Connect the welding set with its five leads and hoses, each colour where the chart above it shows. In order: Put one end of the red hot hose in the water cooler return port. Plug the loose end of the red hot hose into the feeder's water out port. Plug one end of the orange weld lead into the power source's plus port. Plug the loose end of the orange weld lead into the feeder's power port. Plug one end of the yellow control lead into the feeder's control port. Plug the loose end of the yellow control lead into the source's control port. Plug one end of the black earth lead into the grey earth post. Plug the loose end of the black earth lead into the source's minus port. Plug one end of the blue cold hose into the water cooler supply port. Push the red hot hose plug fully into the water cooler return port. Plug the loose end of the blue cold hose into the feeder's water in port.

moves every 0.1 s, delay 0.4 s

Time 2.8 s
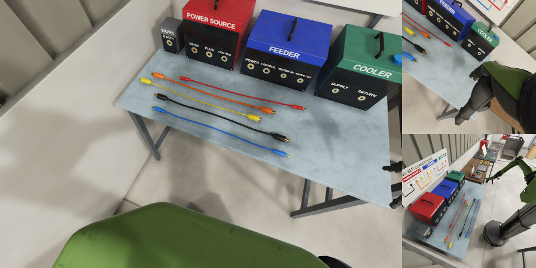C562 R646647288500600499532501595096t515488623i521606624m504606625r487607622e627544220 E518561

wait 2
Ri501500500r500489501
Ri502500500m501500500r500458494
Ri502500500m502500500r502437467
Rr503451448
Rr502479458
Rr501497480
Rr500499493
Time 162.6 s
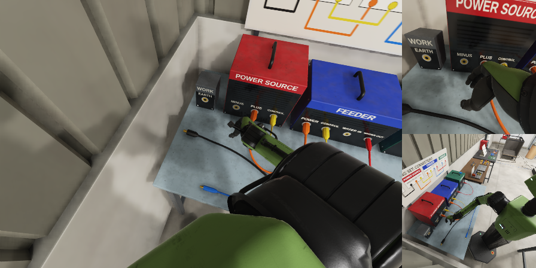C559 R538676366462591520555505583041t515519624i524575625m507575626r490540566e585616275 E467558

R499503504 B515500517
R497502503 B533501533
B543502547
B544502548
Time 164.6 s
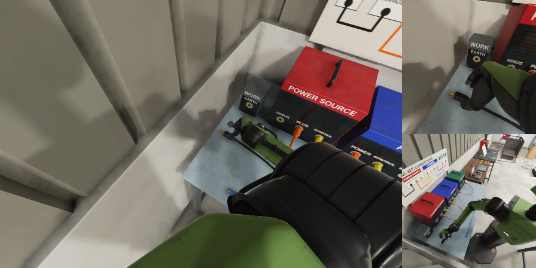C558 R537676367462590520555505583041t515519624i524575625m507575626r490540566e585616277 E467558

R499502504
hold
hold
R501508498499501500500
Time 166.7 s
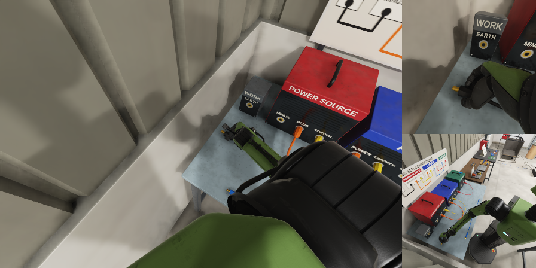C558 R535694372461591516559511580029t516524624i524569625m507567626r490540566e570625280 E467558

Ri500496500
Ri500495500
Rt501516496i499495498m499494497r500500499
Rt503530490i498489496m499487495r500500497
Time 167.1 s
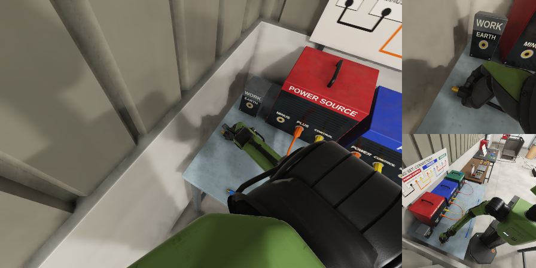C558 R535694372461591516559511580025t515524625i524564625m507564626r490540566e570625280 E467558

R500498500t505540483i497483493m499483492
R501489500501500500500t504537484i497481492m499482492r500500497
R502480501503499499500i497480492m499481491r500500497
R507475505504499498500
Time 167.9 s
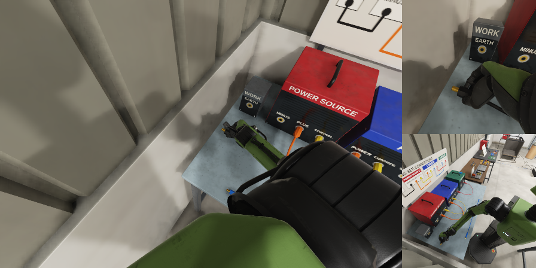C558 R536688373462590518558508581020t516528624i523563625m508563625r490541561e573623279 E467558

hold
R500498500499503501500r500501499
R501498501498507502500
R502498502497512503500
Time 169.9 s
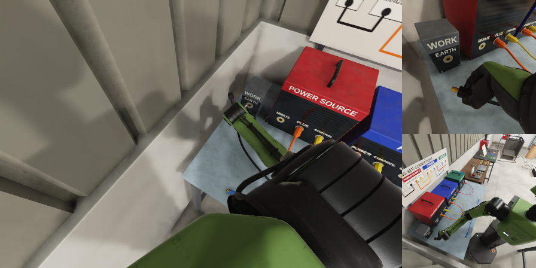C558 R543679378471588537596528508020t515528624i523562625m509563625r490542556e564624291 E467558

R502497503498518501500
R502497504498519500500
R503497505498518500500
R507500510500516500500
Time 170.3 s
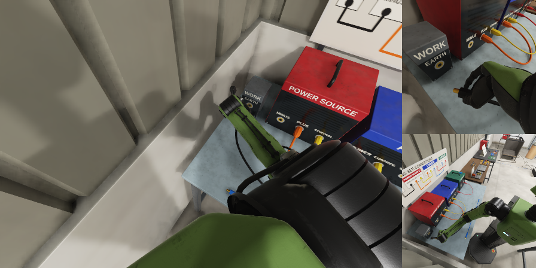C558 R544677379480589542593530481017t514529624i524560624m500563625r490543555e559624296 E467558

R511504515501514500500
R512506517501508500500
R511506515502503500500
R506503508
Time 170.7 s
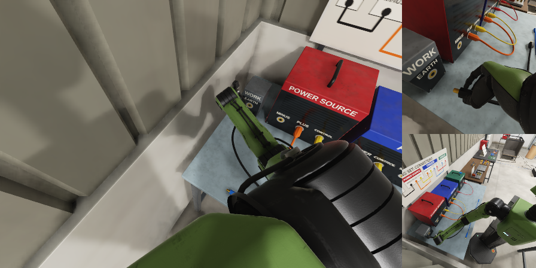C558 R546677381490589544585530457017t514529624i524560624m500563625r490543555e553622302 E467558

hold
Rt505535485m505479489
hold
R500500500
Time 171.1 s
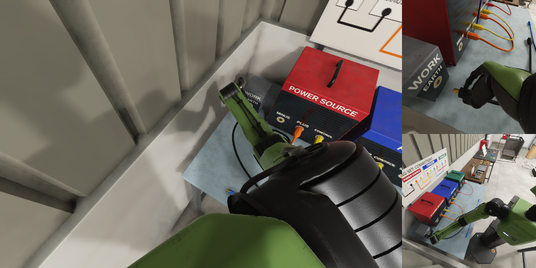C558 R551679387495588547580532449017t514529624i524560624m500563625r490543555e550619309 E467558

hold
hold
Rt508536484i496488495m494479489
hold
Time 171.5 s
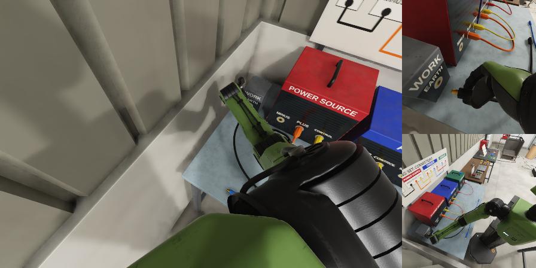C558 R551679387495588547580532449017t513529624i525558624m511563626r490543555e550619309 E467558

R501500502502502500500
R504500506504506501500
R506500510505509501500i498485494m500478488
R507499512507511502500
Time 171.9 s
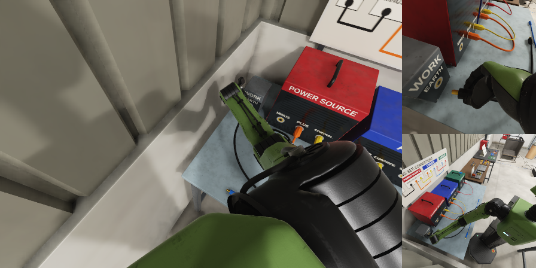C558 R551679387495588547580532449017t513529624i523558624m507564626r490543555e550619309 E467558

R507500511507510502500
R506500508506508501500
R504499505503505501500
hold
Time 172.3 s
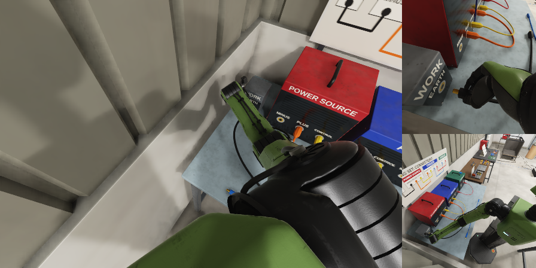C558 R553679390498585553574536444017t514529624i522559624m504563626r490543555e549618311 E467558

R500500500500501500500
hold
hold
R500501500504498500500
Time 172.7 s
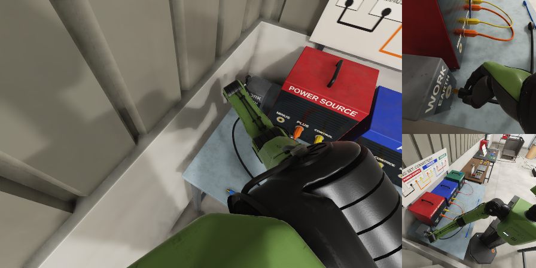C558 R555679393503581558568542439017t514529624i522560624m504563626r490543555e549616313 E467558

R501502501509495501500
R503502501512493501500
R503501501512493502500t505534485m501478487
R501501500508495502500
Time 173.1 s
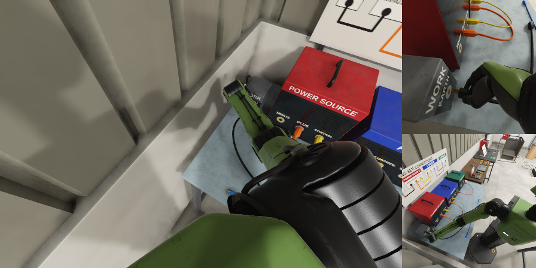C558 R555679393503581559568542440017t514529624i522560624m504563626r490543555e549616313 E467558

R499501500503498501500
hold
R499500500
hold
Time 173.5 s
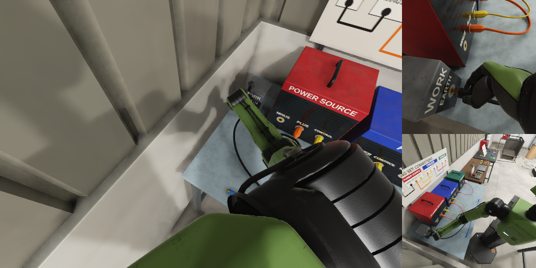C558 R556680394495570571572552454017t515529624i522559624m505563625r490543555e555619306 E467558

R501499501
R503500505500500500500
R505500507
R505499507
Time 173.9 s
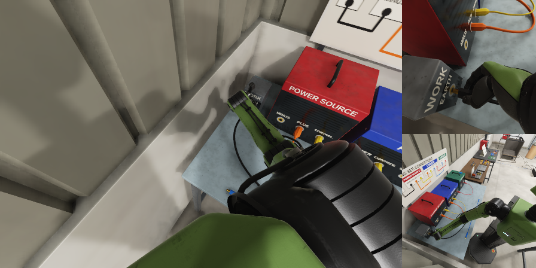C558 R556680394494569572572553455017t515529624i522559624m506563625r490543555e557620304 E467558

R503499505500500500500
Rt505535485i499486495
hold
hold
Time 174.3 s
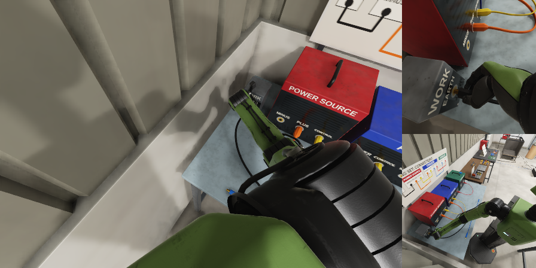C558 R558680396495569572572552455017t514529624i522559624m506563625r490543555e556619306 E467558

R502500506
R503500508
R504499509
R504498510
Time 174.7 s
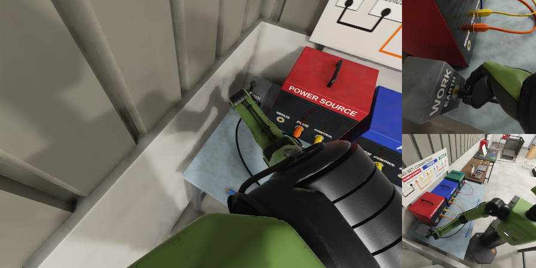C558 R558680397495569572573552455017t514529624i524559624m506563625r490543555e556619307 E467558

R505499512
R506499514
R506499513501499500500
R504499509t506536483i497486493m499481491
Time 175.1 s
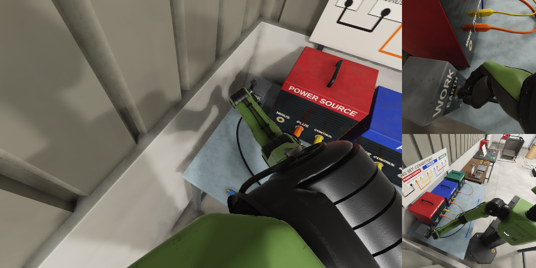C558 R559680399495569572573552455017t514529624i524559624m506563625r490543555e556618309 E467558

R502500506
R500500502
R500501501
hold
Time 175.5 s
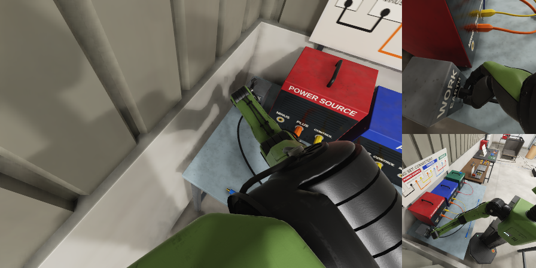C558 R560680401495570572573552455017t513529624i524559624m506563625r490543555e555617311 E467558

hold
hold
R499501500
R498501499
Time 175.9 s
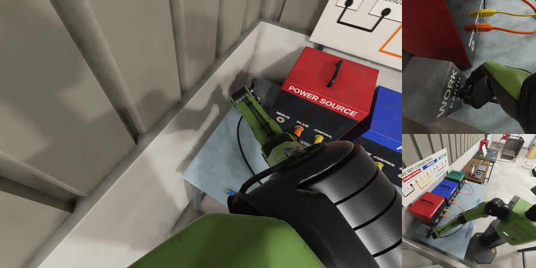C558 R560680400495569572573552456017t513530624i523560624m505564625r490543555e555617309 E467558

R498501498499500500500
Rt503527490i498488496m500485493
R499501500500500500500t501510498i499496499m500494498
R499500500t500499500i500501500m500501500
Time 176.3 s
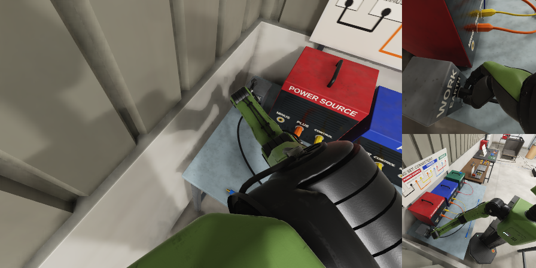C558 R560680399495569572573552456017t513530624i524560624m505564625r490543555e555617309 E467558

R499496496500501499500t500498500i500502500m500502500
R499491490499501498500t500497500i500503500m500503500
R495483480498501497500t500496499i500504500m500503499
R489477471497501497500t500492500i500510501m500507500r500498504
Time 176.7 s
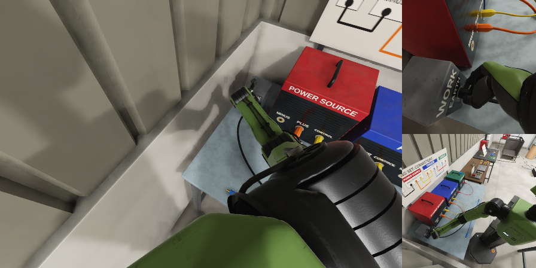C558 R560680399495569572573552455019t514529624i524560624m505564626r490543555e555617309 E467558

R481477465497500498500t501494501i500509501m501506500r500497506
R476481461496498499500t501496501i500507501r500498508
R472485458495497501500
R471489459495497502500r500500504
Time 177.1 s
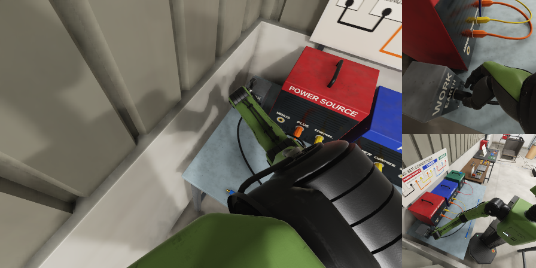C558 R558675393498571570574548454027t514525623i524564624m505569625r490543555e558619305 E467558

R476492466496497502500i500501500
R482495475497498502500
R490498487r500500501
R496500496
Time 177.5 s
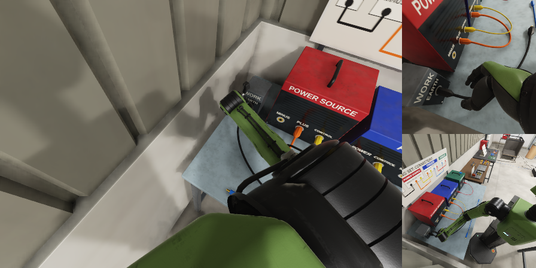C558 R548667376496575566576545453039t514520624i524573625m506574625r490541564e562622296 E467558

hold
hold
hold
B492500497
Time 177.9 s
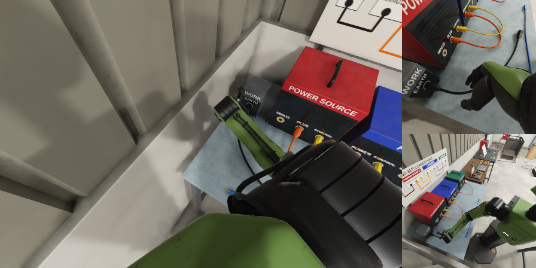C558 R542665367493577563576546453039t514519624i524574625m506574625r490540566e562625290 E467558

B478500492
B463501484
B452501476
R504498495 B444502475
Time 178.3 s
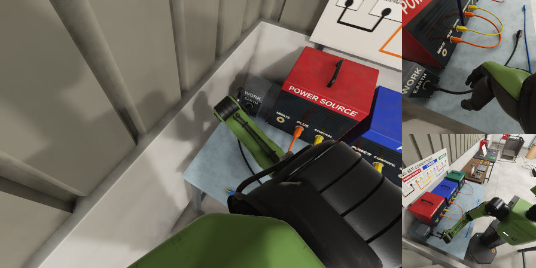C558 R542665367493577563576546453039t514519624i524574625m506574625r490540566e562625290 E467558

B442502475
B445502477
B453502480
B463502484
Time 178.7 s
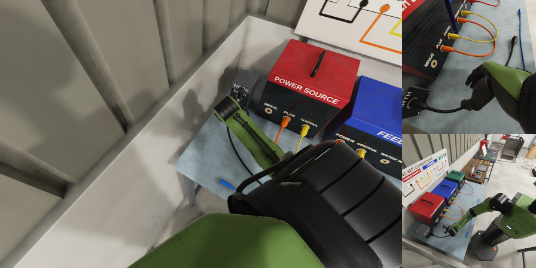C558 R542665367493577563576545453039t514519624i524574625m506574625r490540566e560625292 E467558

B478501491
R498501502 B491501501
B493501514
B485501529
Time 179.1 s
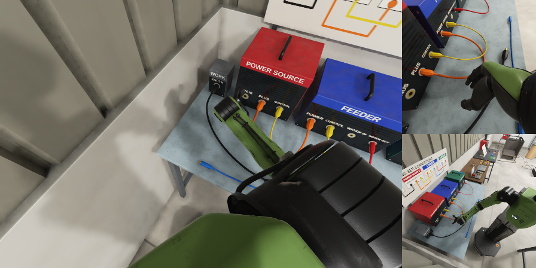C558 R542665368493577563576546453039t514519624i524574625m506574625r490540566e560625292 E467558

R499499500500500500500 B475500544
B468499557
R501497495 B462499567
R499500499500499500500 B459498571
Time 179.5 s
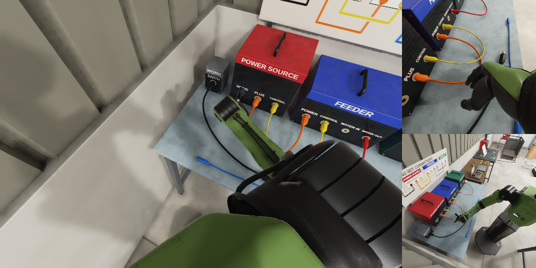C559 R542666367493577563576546453039t514519624i524574625m506574625r490540566e563625288 E467558

R499501502 B457498574
B459498572
B462498566
B468499558
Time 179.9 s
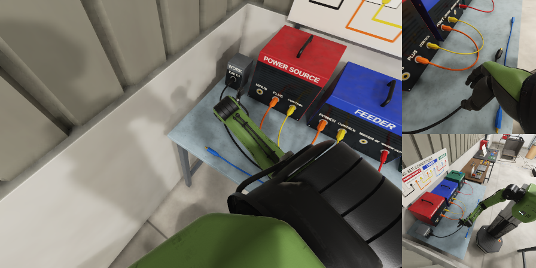C558 R541665368492577563576546453039t514519624i524574625m506574625r490540566e562625291 E467558

B474499545
B483500530
R500502502 B492500514
R501501501500501500500
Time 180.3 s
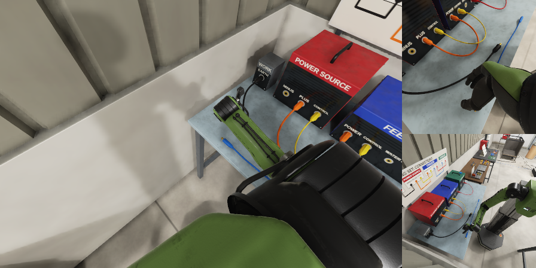C558 R541665368492577563576546454039t514519624i524574625m506574625r490540566e562625291 E467558

R500501501
hold
hold
hold
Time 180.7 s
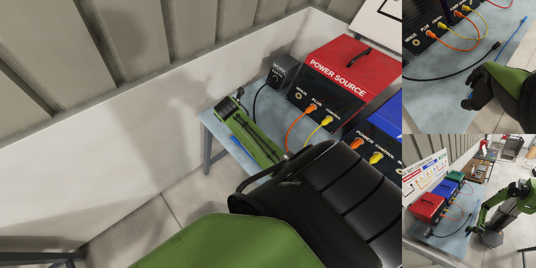C558 R541665367492577563576546454039t514519624i524574625m506574625r490540566e562625290 E467558

hold
hold
hold
R503501497498498498500
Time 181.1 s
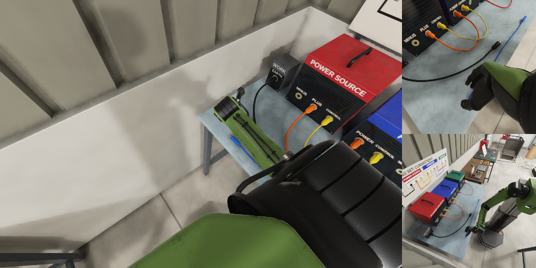C558 R542665367493577563576546453039t514519624i524574625m506574625r490540566e562625290 E467558

R508502493496495496500
R513502488494491494500
R516503485492488492500
R517504483490487491500
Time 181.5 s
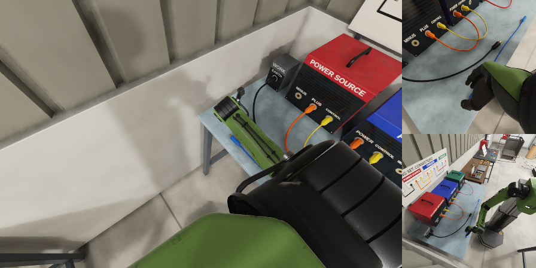C558 R542665367493577563576546453039t514519624i524574625m506574625r490540566e562625290 E467558

R517504484490488491500
R517505484489488492500
R517506484489488492500
R517505485489488492500
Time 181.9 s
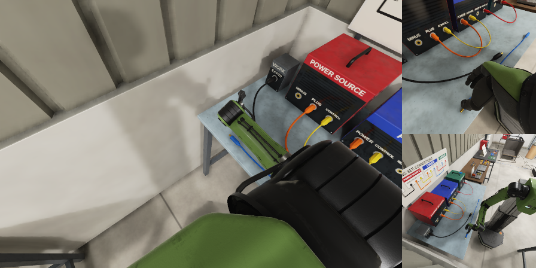C558 R547667362492584554586533461039t514519624i524574625m506574625r490540566e566624287 E467558

R517504484489488493500
R516505484489488493500
R517505485488489493500
R517505485488489493500
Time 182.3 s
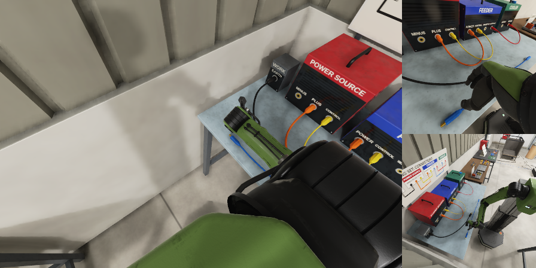C558 R555669355495592538595517473039t514519624i524574625m506574625r490540566e572622284 E467558

R516505484488489493500
R516505484488489494500
R517505484487489494500
R517506484487488494500
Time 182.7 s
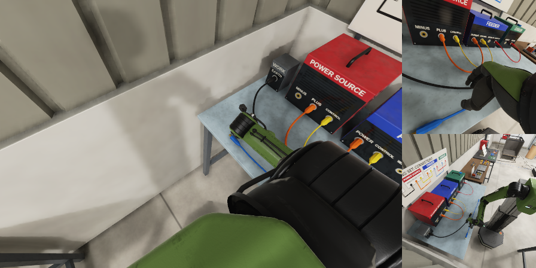C558 R562671348500598521599503489039t514519624i524574625m506574625r490540566e578620281 E467558

R516506484487489494500
R516506484487489495500
R516506485486489495500
R517506484486489495500
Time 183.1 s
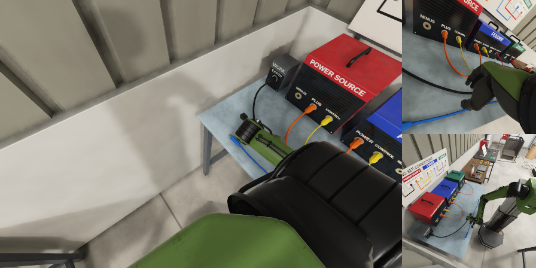C558 R569673341507600503600493506039t514519624i524574625m506574625r490540566e582618278 E467558

R516505484486490495500
R516506483486490496500
R517507483486490496500
R521509480487491496500
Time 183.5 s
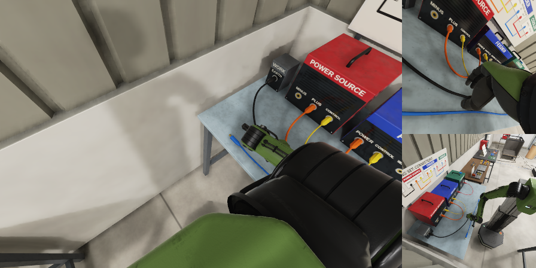C558 R576676334515598485596489525039t514519624i524574625m506574625r490540566e586615275 E467558

R524511477488493496500
R521511479492496497500
R515509484496499498500
R508505492
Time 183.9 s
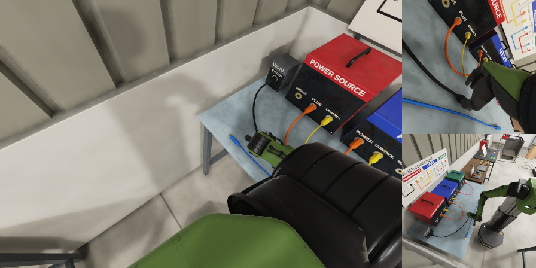C558 R584679326525592468591490541039t514519624i524574625m506574625r490540566e589613273 E467558

hold
hold
hold
R499508499500500502500
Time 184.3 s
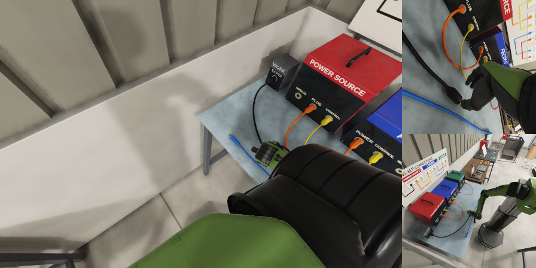C558 R592683318530587460588491547039t514519624i524574625m506574625r490540566e593611269 E467558

R499517499500500504500
R499520499500501504500
R500518500500501503500
R500515500501501503500
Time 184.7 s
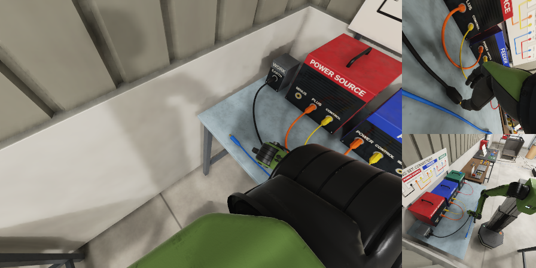C558 R592684318530587460588491546039t514519624i524574625m506574625r490540566e593610268 E467558

R500511500
R500506500500500501500
hold
hold
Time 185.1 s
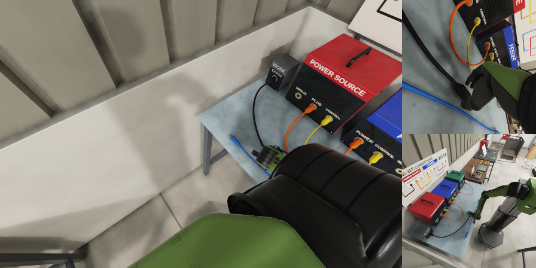C558 R592692318524588460589496546039t514519624i524574625m506574625r490540566e590613267 E467558

Rt501505500i500496500m500495500
Ri500495500
Rt500505500i500495500m500495500
Rt500504500i500495500m500495500
Rt500504500i500495500m500495500
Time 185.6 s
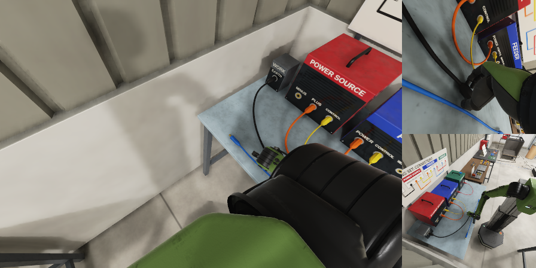C558 R592694318523589460589497545039t514519624i524574625m506574625r490540566e589614267 E467558

Rt500504500i500495500m500495500
Rt500499500i500499500m500494500
Rt501509498i499496499m500496498
Rt502524492i498489496m500491495r500500497
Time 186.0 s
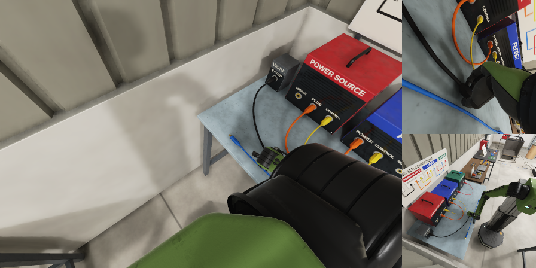C558 R592694318523589460589497545027t515525624i524568626m506567626r490540566e589614267 E467558

Rt504538484i498482493m500486492
Rt504539483i498481493m499483492r500500497
Ri497481493m499482492r500500497
R499498500
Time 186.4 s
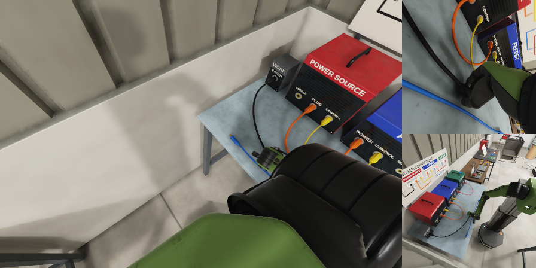C558 R592694318523589460589497545024t515525625i524565626m506563626r490540566e589614267 E467558

R499489500500500498500r500500497
R499479501500499496500r500501497
R500469505501498495500
R500462509501497493500r500501497
